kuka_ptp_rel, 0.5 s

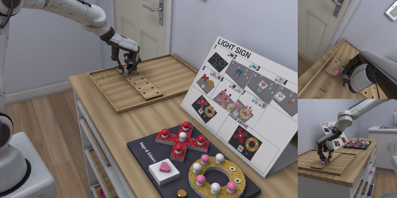R joints -27 19 100 -49 41 52, 671 239 49, 0 0 -100, 99 -17 0, 12, tips 22 50 176, 34 84 178, 8 82 177, -14 58 85, -30 58 76. Torso joints 386. Base. Camera 51 -742 639, 51 67 -54, 79 -61 0

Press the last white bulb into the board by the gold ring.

PTP_REL {A1 0.02, A2 -0.58, A3 -0.40, A4 0.58, A5 0.90, A6 -1.28}
GRIP(0.5)
SET_thumb({thumb_x -0.1, thumb_y 2.1, thumb_z -0.9})
SET_index({index_x 0.1, index_y -1.1, index_z -0.8})
SET_middle({middle_x 0.1, middle_y -1.0, middle_z 0.3})
SET_ring({ring_x -0.8, ring_y 2.4, ring_z -3.8})
SET_little({little_x -0.6, little_y 1.1, little_z -2.9})
